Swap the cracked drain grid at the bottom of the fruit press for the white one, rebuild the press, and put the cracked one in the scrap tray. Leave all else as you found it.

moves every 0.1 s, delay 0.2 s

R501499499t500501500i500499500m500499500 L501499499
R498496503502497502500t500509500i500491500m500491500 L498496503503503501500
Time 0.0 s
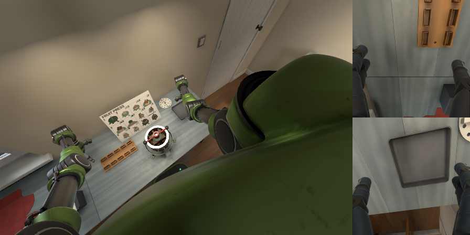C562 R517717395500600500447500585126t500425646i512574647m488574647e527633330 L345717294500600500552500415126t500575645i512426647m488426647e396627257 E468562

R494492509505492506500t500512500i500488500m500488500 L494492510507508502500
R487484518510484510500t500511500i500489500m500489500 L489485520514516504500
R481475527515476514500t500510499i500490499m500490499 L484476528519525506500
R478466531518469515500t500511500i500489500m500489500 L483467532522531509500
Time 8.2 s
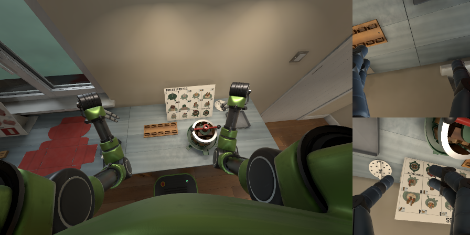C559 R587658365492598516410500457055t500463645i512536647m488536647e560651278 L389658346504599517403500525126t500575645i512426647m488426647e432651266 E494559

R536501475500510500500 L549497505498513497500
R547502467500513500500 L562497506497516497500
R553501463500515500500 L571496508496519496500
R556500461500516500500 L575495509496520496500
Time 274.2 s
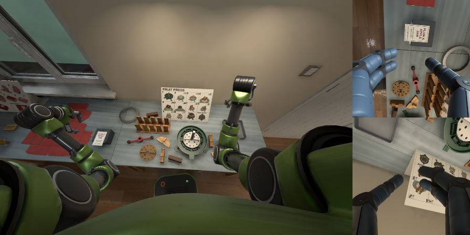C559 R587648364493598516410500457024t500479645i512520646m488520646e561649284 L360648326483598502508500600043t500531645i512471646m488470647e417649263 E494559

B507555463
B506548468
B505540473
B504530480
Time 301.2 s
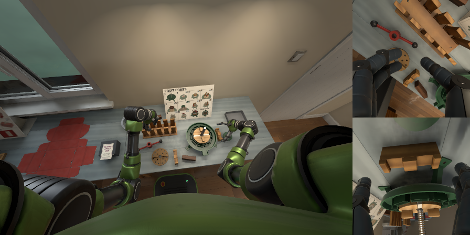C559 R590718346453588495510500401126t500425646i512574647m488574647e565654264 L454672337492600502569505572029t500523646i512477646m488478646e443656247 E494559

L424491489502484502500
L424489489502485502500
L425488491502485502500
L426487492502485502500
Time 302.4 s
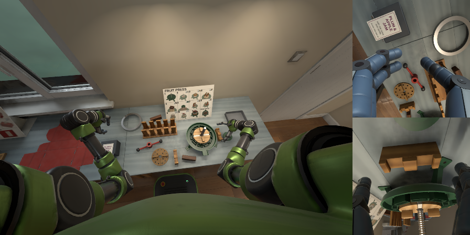C559 R590718346453588495510500401126t500425646i512574647m488574647e565654264 L385662330486599503526501597029t500523646i512477646m488478646e432654253 E494559

L436491490501486503500
L448492491501489503500
L466494494
hold
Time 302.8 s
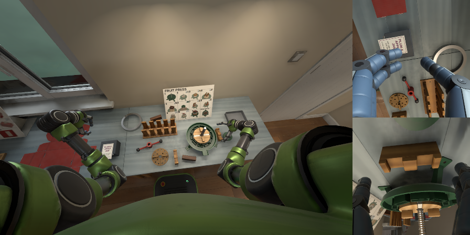C559 R591718346453588495510500401126t500425646i512574647m488574647e566654264 L365660327484599502511500599029t500523646i512477646m488478646e424652258 E494559

hold
hold
hold
hold
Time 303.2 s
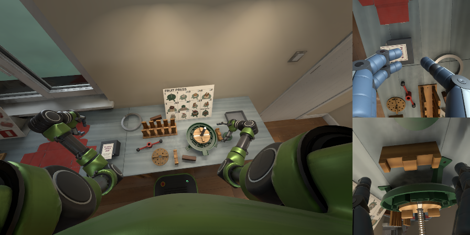C559 R590718346453588495510500401126t500425646i512574647m488574647e565654264 L360659326482598501508500600029t500523646i512477646m488478646e421651259 E494559

hold
R501500499 L501500498
hold
hold
L501499499
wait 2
R500506499t500505500i500495500m500495500
R500514499
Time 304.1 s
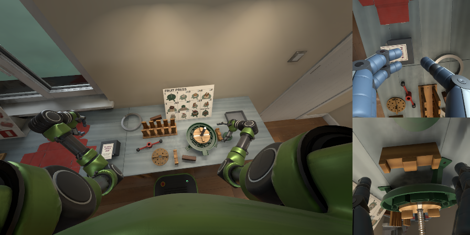C559 R591718346453588495510500401126t500425646i512574647m488574647e565654264 L360659326482598501508500600029t500523646i512477646m488478646e422651259 E494559

R500521499
R500523499501500500500t500503499i500496499m500497499
R500520499t500504499i500496499m500497499
R500515499i500495500m500496500
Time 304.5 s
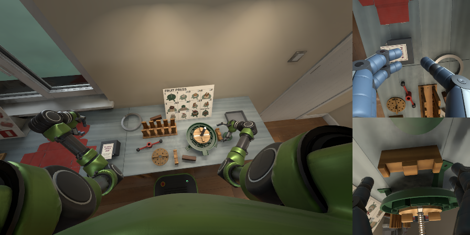C559 R591722346453588495511500401122t500430646i512569647m488569647e566654265 L360659326482598501508500600029t500523646i512477646m488478646e422651259 E494559

R500509499t500505500i500495500m500496500
Rt500505500i500494500m500495500
Rt500506500i500494500
Rt500505500i500494500m500496500
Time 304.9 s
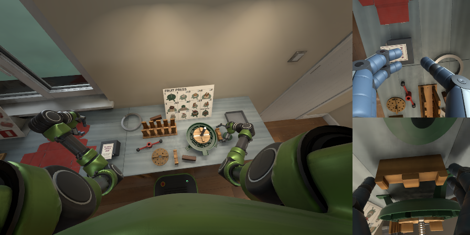C559 R591727346453588495510500401111t500435645i512563646m488564647e567653266 L360659326482598501508500600029t500523646i512477646m488478646e422651259 E494559

Rt500505500i500494500m500496500
Rt500500501i500499500m500496500
Rm500495500
Rt500506501i500495501m500497501
R500498499t500519500i500486501m500490501 L497499498500502502500
R500494499t500530499i500478501m500482501 L493498497499505506500
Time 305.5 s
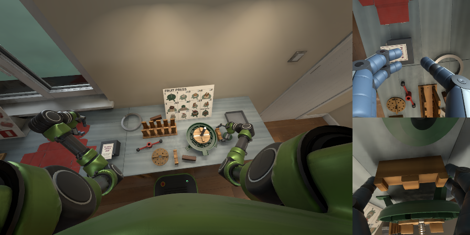C559 R591728346453588496510500401103t500438646i512558646m488558647e567653266 L360659326482598501508500600029t500523646i512477646m488478646e422651259 E494559

R499484499t500531499i500475501m500477501 L487497496497509510500
R498472499t500530499i500473500m500476500 L482496496496512514500
R495457498 L479496496495514516500
R491445498 L478495496495516518500
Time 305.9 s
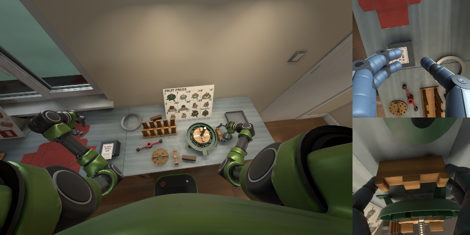C559 R590725346453588496510500401098t500443645i512558646m488558647e566654265 L358658326476597501514502599029t500523646i512477646m488478646e421651259 E494559

R484439496 L478494496494516518500
R476439494 L479493497494516518500
R464446491 L479492498494516518500
R452456488499499501500 L480491499494517517500
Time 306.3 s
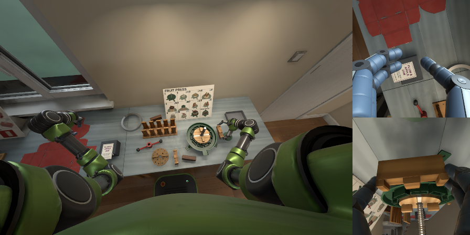C559 R587709345454589496510501401098t500443645i512558646m488558647e562655261 L350657325459591501529512595029t500523646i512477646m488478646e422651259 E494559

R443468486 L481490500493517517500
R439480484 L482489501493517517500
R443495486 L483489502493517517500
R451509489 L484489502493517517500
